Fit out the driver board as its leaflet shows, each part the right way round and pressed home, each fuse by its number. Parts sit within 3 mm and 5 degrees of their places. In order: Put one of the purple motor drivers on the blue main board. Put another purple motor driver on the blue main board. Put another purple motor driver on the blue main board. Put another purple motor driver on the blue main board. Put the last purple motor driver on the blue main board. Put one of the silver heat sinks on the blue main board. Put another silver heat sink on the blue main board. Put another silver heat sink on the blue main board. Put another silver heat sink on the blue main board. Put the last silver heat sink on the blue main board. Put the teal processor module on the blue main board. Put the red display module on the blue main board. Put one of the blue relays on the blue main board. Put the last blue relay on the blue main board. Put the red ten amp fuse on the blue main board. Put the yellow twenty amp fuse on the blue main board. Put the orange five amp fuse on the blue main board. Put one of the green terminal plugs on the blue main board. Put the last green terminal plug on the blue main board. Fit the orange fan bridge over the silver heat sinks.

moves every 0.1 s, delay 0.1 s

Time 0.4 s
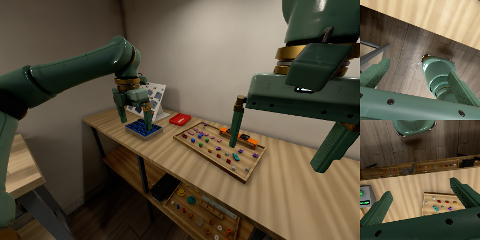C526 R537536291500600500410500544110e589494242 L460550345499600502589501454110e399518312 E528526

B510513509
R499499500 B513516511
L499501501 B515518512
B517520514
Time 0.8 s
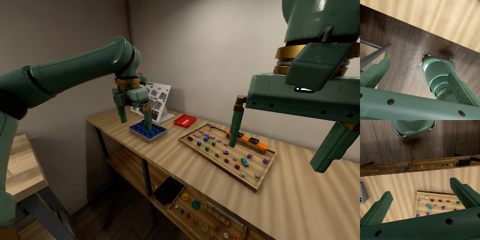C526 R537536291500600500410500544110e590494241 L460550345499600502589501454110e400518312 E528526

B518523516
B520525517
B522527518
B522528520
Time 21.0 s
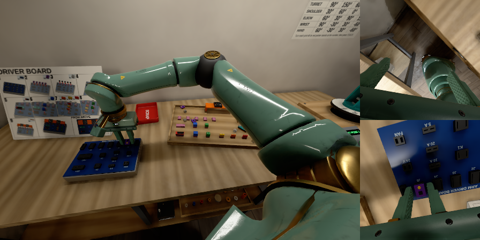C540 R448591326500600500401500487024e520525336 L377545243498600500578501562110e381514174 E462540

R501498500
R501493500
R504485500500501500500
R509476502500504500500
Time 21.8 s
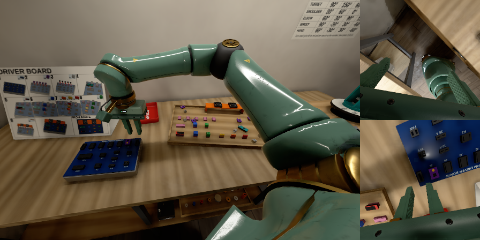C540 R459581330500600501400500502025e529519338 L377545243498600500578501562110e381514174 E462540

R557499518500522500500
R558499518500523499500
R558500517499523499500
R559500518499523499500
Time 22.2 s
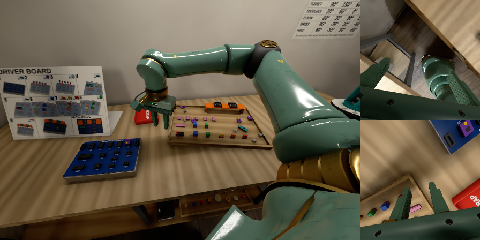C540 R483580338500600501406500535034e553520340 L377545243498600500578501562110e381514174 E462540

R559500519500523499500
R558500519500523499500
R558500519500523499500
R558500519500523499500
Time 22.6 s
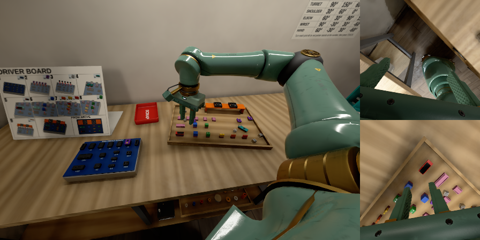C540 R508580347499600500424499565034e578524336 L377545243498600500578501562110e381514174 E462540

R558501519500523499500
R558501519500522499500
R559500519500523499500
R559500519500523499500
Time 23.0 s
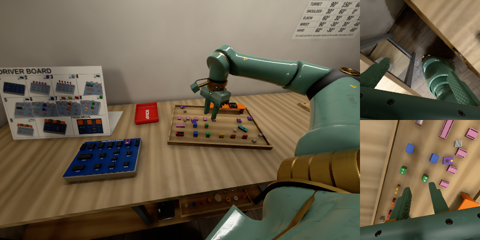C540 R533580355499600500450500587034e598532325 L377545243498600500578501562110e381514174 E462540

R558502520500523499500
R558507519500523499500
R555514518500521499500e516517480
R550522517500519498500e511517483
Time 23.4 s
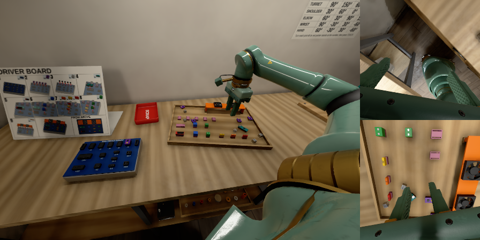C540 R558582364499600500482500598034e609541315 L377545243498600500578501562110e381514174 E462540

R540525513500515498500
R526523508500510499500
R514517504500506499500
R506510502
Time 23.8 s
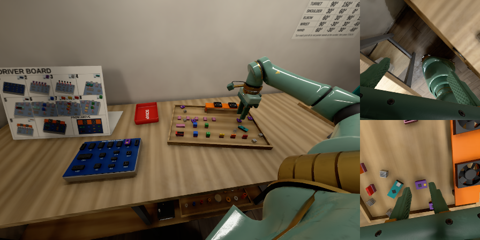C540 R573592369499600499502501600034e613546309 L377545243498600500578501562110e381514174 E462540

R502504500
hold
hold
hold
R499503500
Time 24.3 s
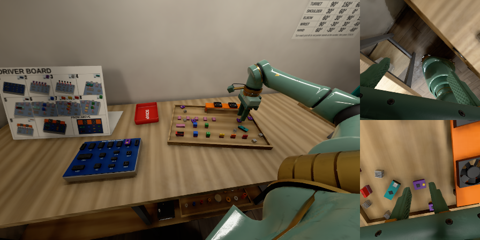C540 R574594369500600499503501600034e613547308 L377545243498600500578501562110e381514174 E462540

R498506499
R498508499
R499509500
R500507499
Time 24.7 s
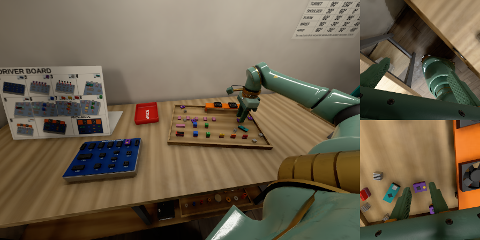C540 R573596369500600499503500600034e613547308 L377545243498600500578501562110e381514174 E462540

R500504499
hold
hold
R500499500500500500466
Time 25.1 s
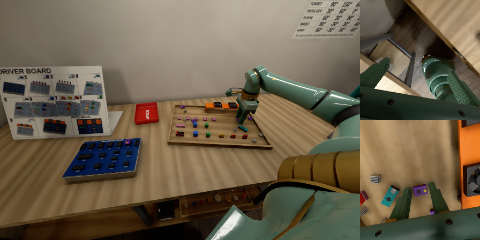C540 R573598369500600499503501600034e613547308 L377545243498600500578501562110e381514174 E462540

hold
hold
hold
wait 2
R500497500
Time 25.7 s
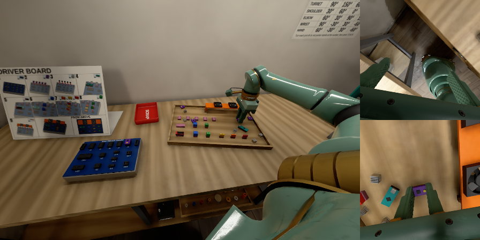C540 R573598369500600499503501600023e613547308 L377545243498600500578501562110e381514174 E462540

R500493500
R501487499
R501483499
R500485499
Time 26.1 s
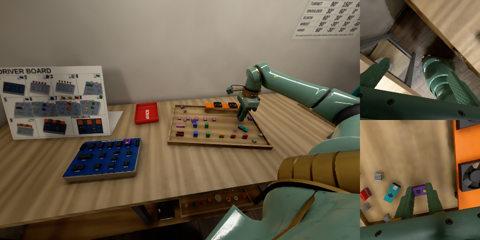C540 R573594369500600500503500600023e613546308 L377545243498600500578501562110e381514174 E462540

R500491500500500500500
R500496500
hold
hold
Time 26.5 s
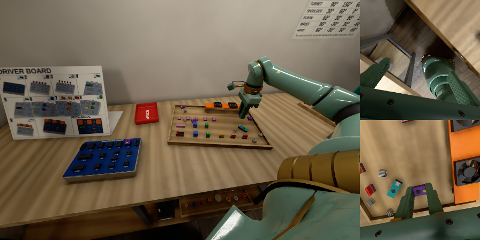C540 R573591369500600500503500600023e613546309 L377545243498600500578501562110e381514174 E462540

R500496500
R499491499500501500500
R494484497500504500500
R486480495500509500500
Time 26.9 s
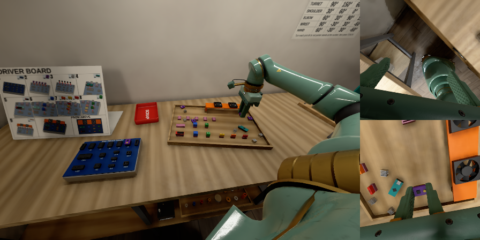C540 R572588369500600500505500600023e613545309 L377545243498600500578501562110e381514174 E462540

R471484491500518500500
R458492487500527500500
R449497483500533500500
R443499482500536501500
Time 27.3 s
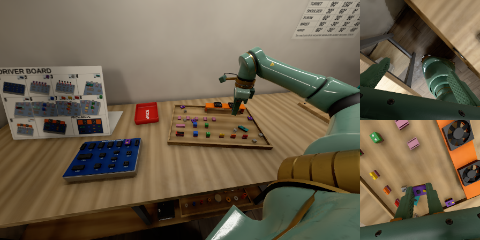C540 R558583365501600500536500593023e610542313 L377545243498600500578501562110e381514174 E462540

R440500481500538501500
R440499480500539501500e472476525 Le500500501
R438499480500539502500e466474526
R438498480500539502500
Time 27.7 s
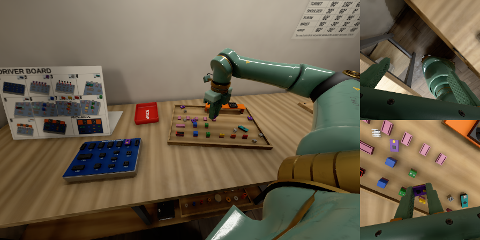C540 R533583357501600500581499558023e600533324 L377545243498600500578501562110e381514174 E462540

R439499480500539502500
R440500480500539501500
R440500480499538501500
R439500481499539502500
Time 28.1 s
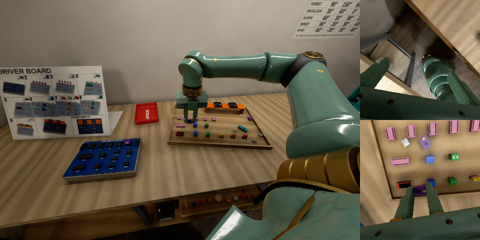C540 R506582348501600500600499502023e580525335 L377545243498600500578501562110e381514174 E462540

R439500482500539502500e443496513
R439500482500538501500e442498509
R438500480500539501500e439499504
R439499480500539501500e440502499
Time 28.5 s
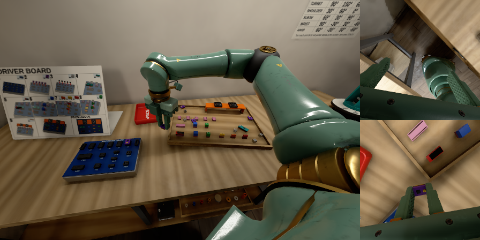C540 R481582340500600500585500447023e555523341 L377545243498600500578501562110e381514174 E462540

R438498480500539501500
R440501481500538501500
R445504483500535501500
R452507485501530502500
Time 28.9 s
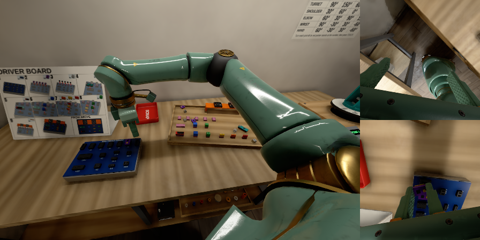C540 R454583331501600500541499409023e528525339 L377545243498600500578501562110e381514174 E462540

R466510489501522502500
R479512494500513501500
R491509498500506501500
R497504499
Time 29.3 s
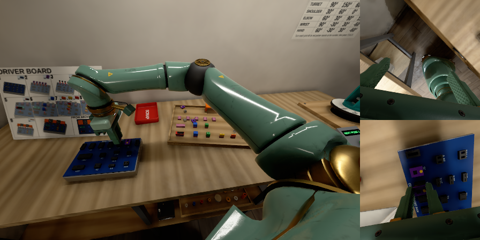C540 R441587327500600500514500401023e513529333 L377545243498600500578501562110e381514174 E462540

R500501500
hold
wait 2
R501500500
R501502500
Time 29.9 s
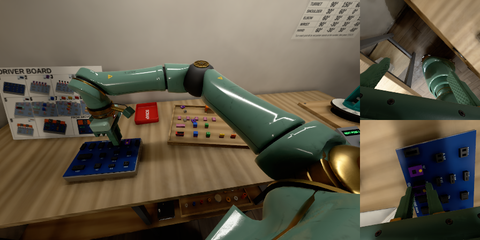C540 R441588327499600500513501401023e513530333 L377545243498600500578501562110e381514174 E462540

R501504500
R500505500
R500506499
R500506499
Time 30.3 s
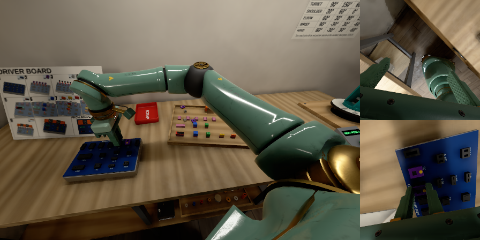C540 R441590327499600500513501401023e513531333 L377545243498600500578501562110e381514174 E462540

R500505500
R500504500
hold
hold
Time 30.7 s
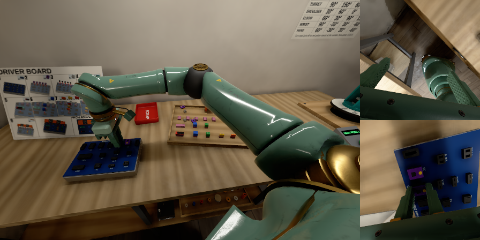C540 R441591327499600501513501401023e512532334 L377545243498600500578501562110e381514174 E462540

R500502500
R500500500
R500499500
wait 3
R500500500
hold
hold
R500500500500500500514
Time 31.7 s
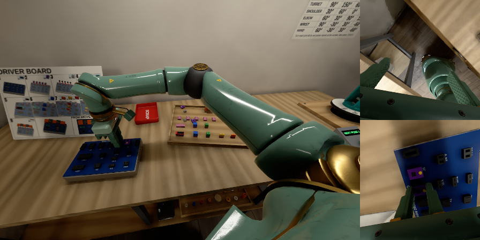C540 R441591327499600500513501401023e512532334 L377545243498600500578501562110e381514174 E462540

R500500500500500500507
hold
hold
R501497499
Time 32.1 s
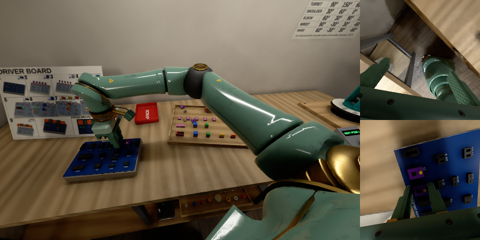C540 R441591327499600500513500401030e512532333 L377545243498600500578501562110e381514174 E462540

R501494499
R504487502
R509479505
R518480509500499500500
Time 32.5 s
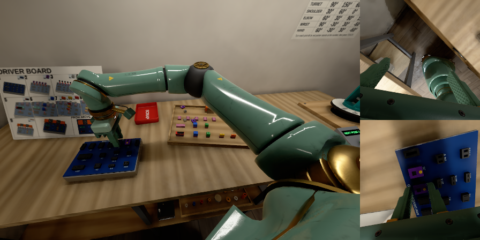C540 R442588327499600501513501401030e513530334 L377545243498600500578501562110e381514174 E462540

R530488515500497500500
R540495521500496500504
R546498524500496500500
R548499525500496499497
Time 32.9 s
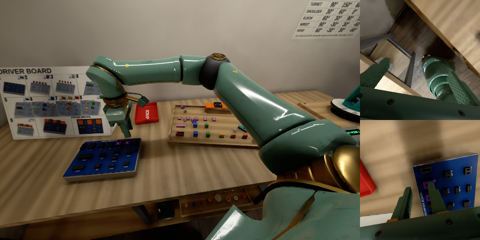C540 R454583334499600501517501401034e526527338 L377545243498600500578501562110e381514174 E462540

R549499525500496499500
R550499526499496499500
R550500526499496499500
R550501526500496499500
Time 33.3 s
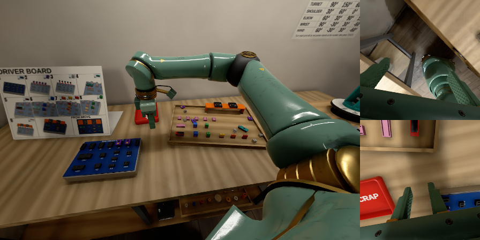C540 R475582345499600501523501403031e547526342 L377545243498600500578501562110e381514174 E462540

R550500527500496499500
R550501527500496499500
R550502528500496499500
R547508526500496499500
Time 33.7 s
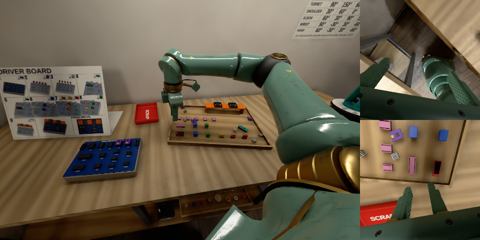C540 R496583357499600500529500404031e566527340 L377545243498600500578501562110e381514174 E462540

R542515523501496499500
R533520518501497499500
R521520511
R512515506500499500500
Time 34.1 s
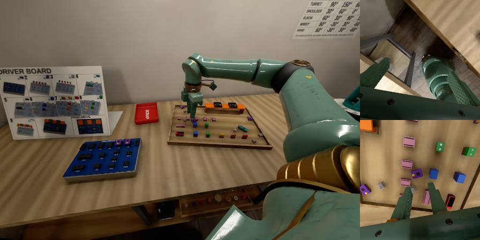C540 R514589367500600500535500406031e579531336 L377545243498600500578501562110e381514174 E462540

R505508502
R501503500
hold
hold
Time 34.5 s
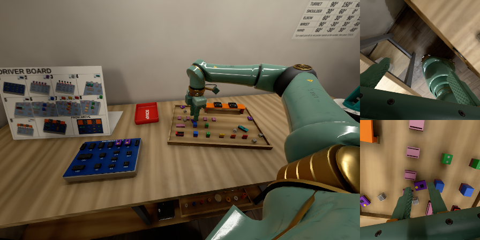C540 R517593368499600500535500406031e581533336 L377545243498600500578501562110e381514174 E462540

hold
R501503499
R501507499500499500500
R501510499
R501511500e500500500
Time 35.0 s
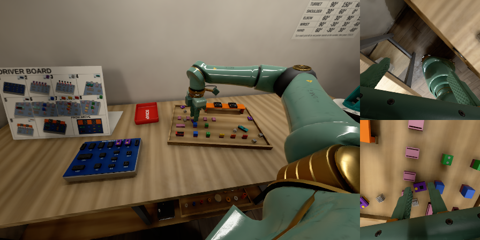C540 R518595368500600500536500407031e581534336 L377545243498600500578501562110e381514174 E462540

R501508500
R500503500
R500501499
hold
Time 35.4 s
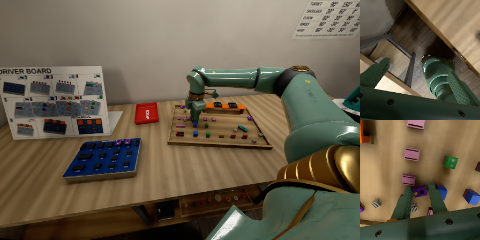C540 R518599368500600500536500407031e581534336 L377545243498600500578501562110e381514174 E462540

hold
R500499500500500500469
hold
hold
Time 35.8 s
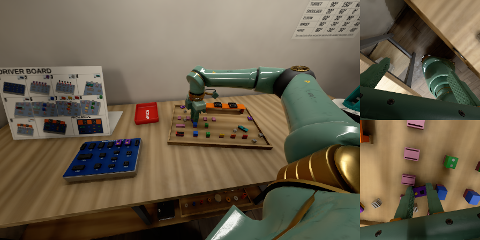C540 R518599368500600500536500407023e581534336 L377545243498600500578501562110e381514174 E462540

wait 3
R501497499
R501493499
R500487499
R500482499
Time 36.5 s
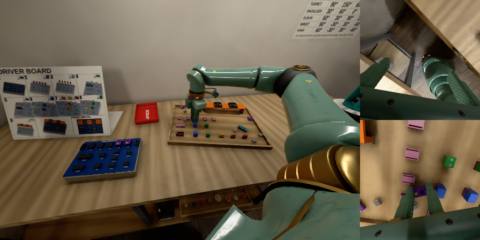C540 R518597368500600500536500407023e581534336 L377545243498600500578501562110e381514174 E462540

R500485500
R501491500
R501496499
R500498499
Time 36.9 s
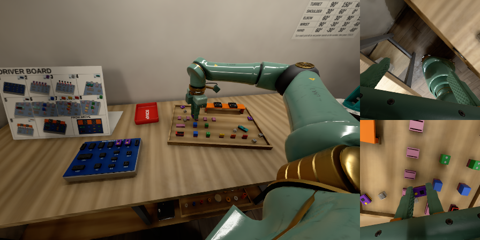C540 R518591368500600500536500407023e581532335 L377545243498600500578501562110e381514174 E462540

hold
hold
R500496500
R499492500500499500500
R496485498500495500500
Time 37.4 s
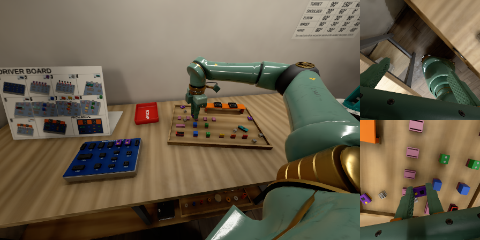C540 R518590368500600500536500407023e581531335 L377545243498600500578501562110e381514174 E462540

R491480494500491500500
R482485490500483500500
R474493487500474500500
R467497484500468500500
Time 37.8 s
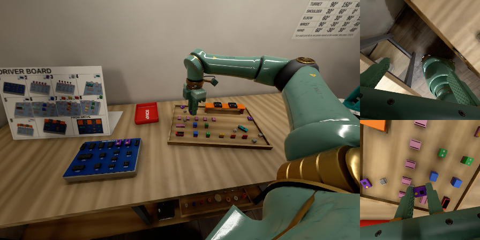C540 R513584366500600500550500413023e578528336 L377545243498600500578501562110e381514174 E462540

R463499482500465500500
R461499481500463500500
R462499480500462501500
R462500480500462501500e468492504
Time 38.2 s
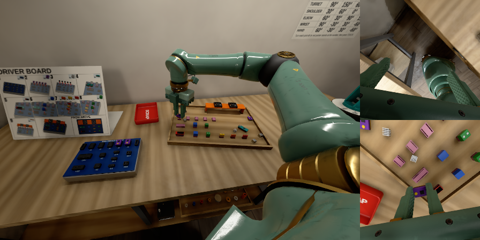C540 R497583359501600500587500450023e566526340 L377545243498600500578501562110e381514174 E462540

R462500480500463501500e467490502
R462499480500463501500e466493501
R463499481500463500500
R463499481500463500500
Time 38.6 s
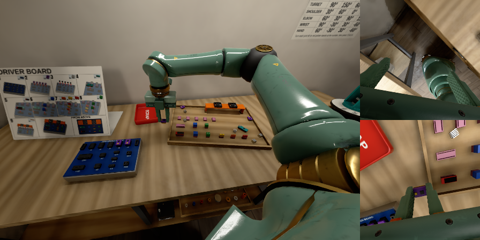C540 R480584351500600500600500506023e551522341 L376546243498600500578501562110e381514174 E462540

R462499481500463501500
R462500481500463501500
R462500481500463501500
R462499481500463501500
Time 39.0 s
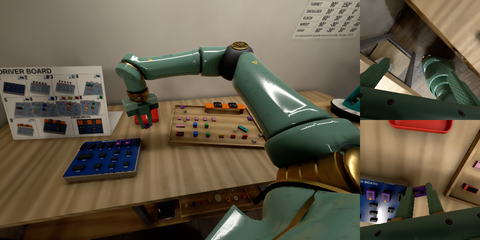C540 R462584342500600500580500559023e534521339 L377545243498600500578501562110e381514174 E462540

R461499482500463500500
R461499481500462500500
R462500481500463501500
R466503483500466501500
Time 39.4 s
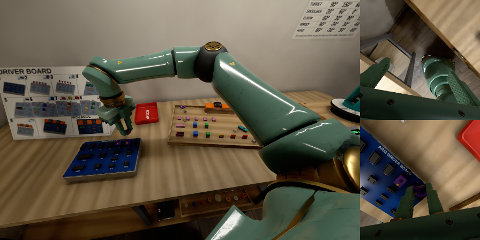C540 R444583334501600499535500594023e517520333 L377545243498600500578501562110e381514174 E462540

R471507485500471501500
R479510490501480501500
R488511494501487501500
R495508497
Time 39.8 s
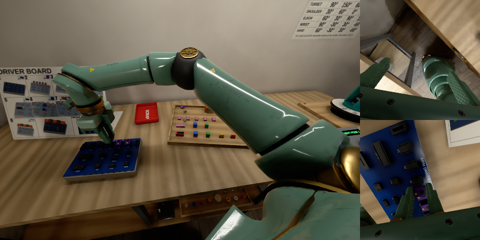C540 R431586327501600500493500600023e504522327 L377546243498600500578501562110e381514174 E462540

R499504499
R500501500500500500500
R501500500
hold
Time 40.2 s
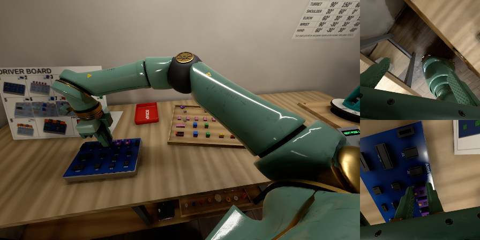C540 R430589326500600500487500599023e503524326 L377545243498600500578501562110e381514174 E462540

hold
R500500500
R500501499
R500503499
R500504499
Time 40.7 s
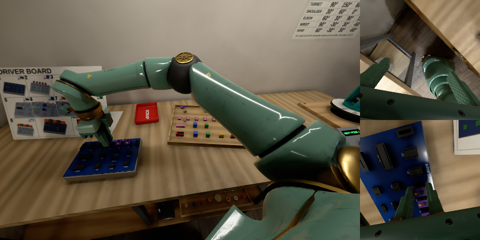C540 R430590326500600500488500599023e503524326 L377546243498600500578501562110e381514174 E462540

R501505500
R501505500
R500504500
R500504500
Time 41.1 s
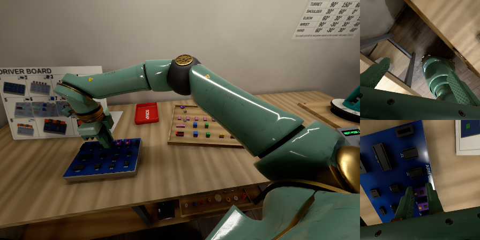C540 R430591326500600500488500599023e503525326 L377546243498600500578501562110e381514174 E462540

hold
hold
R501502500
R500500500
R500499500
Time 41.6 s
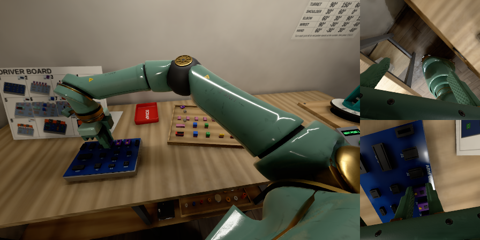C540 R430592326500600500488500599023e502525326 L377546243498600500578501562110e381514174 E462540

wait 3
R500500500
hold
hold
R500500500500500500515
R500500500500500500507
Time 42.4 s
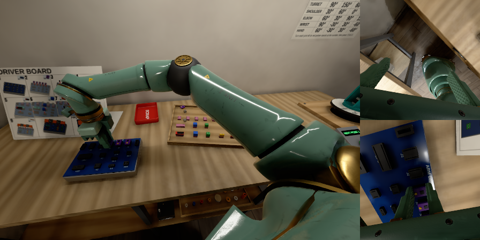C540 R430592326500600500487500599023e502525326 L377545243498600500578501562110e381514174 E462540

hold
hold
R501497499
R501495499
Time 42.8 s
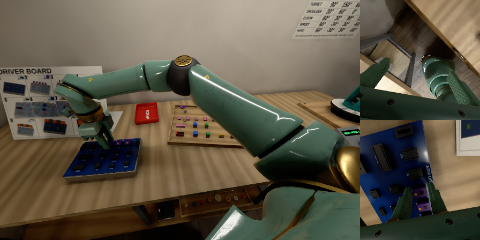C540 R429592326500600500487500599030e502525326 L377545243498600500578501562110e381514174 E462540

R505490501
R511485503
R522485506
R535491510500501500500
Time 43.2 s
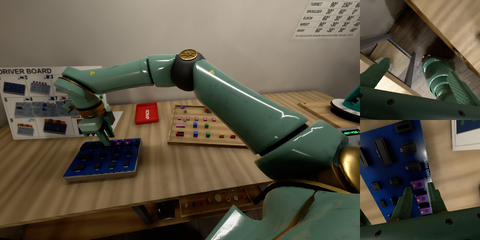C540 R433587327500600500487500599030e505523327 L377546243498600500578501562110e381514174 E462540

R547497514500502500504
R556500517
R560500517499502500500
R560500517
